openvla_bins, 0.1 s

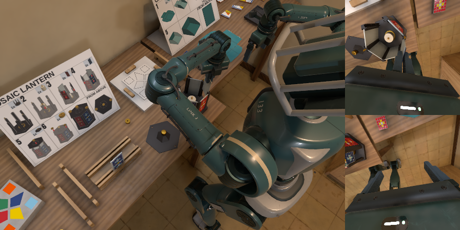R 350 -267 1123, -6 51 86, 74 -56 38, 110. L 152 -148 1096, -6 51 86, 95 -23 20, 5. Base. Camera 1039, 6 -51 -86

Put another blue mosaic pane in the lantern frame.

128 128 128 128 128 128 255 128 129 130 128 128 128 0 128 128 128
